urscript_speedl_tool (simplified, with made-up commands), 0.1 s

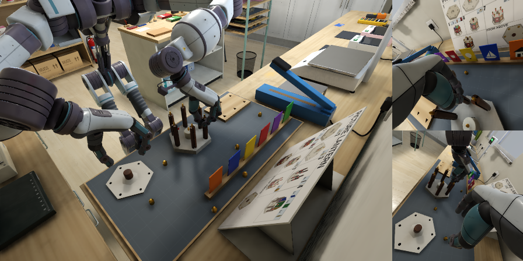R -214 396 377, 0 100 0, 82 0 57, 62, tips 21 17 153, 30 99 155, 5 99 155. L 0 490 605, -2 100 4, -100 -2 6, 1, tips 21 -43 153, 30 -57 150, 5 -73 154. Base. Camera 610, -4 66 75, 100 7 0

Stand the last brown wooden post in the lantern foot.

right: speedl(in_tool([0.000, 0.000, 0.000, 0.00, 0.00, 0.00]), a=5)
right: rq_move(122)
right: set_thumb([0.000, 0.000, 0.000])
right: set_index([0.000, 0.000, 0.000])
right: set_middle([0.000, 0.000, 0.000])
left: speedl(in_tool([0.002, 0.000, 0.012, 0.00, 0.00, 0.00]), a=5)
left: rq_move(255)
left: set_thumb([0.000, 0.000, 0.000])
left: set_index([0.000, 0.000, 0.000])
left: set_middle([0.000, 0.000, 0.000])
set_base([0.000, 0.000, 0.00])
